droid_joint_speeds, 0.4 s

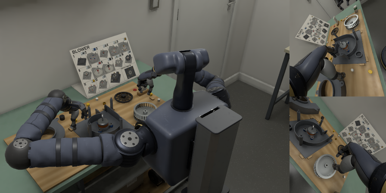R joints 57 50 -40 129 62 -92 37, 469 -170 184, 0 0 -100, 91 41 0, 14, tips 15 27 124, 16 67 126, 6 44 74, -10 41 66, -21 39 60. L joints 107 67 -105 116 105 -52 -15, 474 206 166, 1 0 -100, -51 86 -1, 67, tips 15 -6 124, 23 -88 126, 6 -88 125, -10 -40 66, -21 -40 59. Torso joints 630. Base. Camera -538 649 1050, 64 -52 -57, -62 -79 2

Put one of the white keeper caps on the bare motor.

[0.00, 0.00, 0.00, 0.00, -0.01, 0.00, 0.00, 0.86, 0.000, 0.000, 0.000, 0.000, 0.000, 0.000, 0.000, 0.000, 0.000, 0.000, 0.000, 0.000, 0.000, 0.000, 0.000, -0.04, 0.04, -0.11, 0.01, -0.03, 0.11, -0.09, 0.30, 0.000, 0.000, 0.000, 0.000, 0.000, 0.000, 0.000, 0.000, 0.000, 0.000, 0.000, 0.000, 0.000, 0.000, 0.000, 0.002, 0.000, 0.000, 0.000]
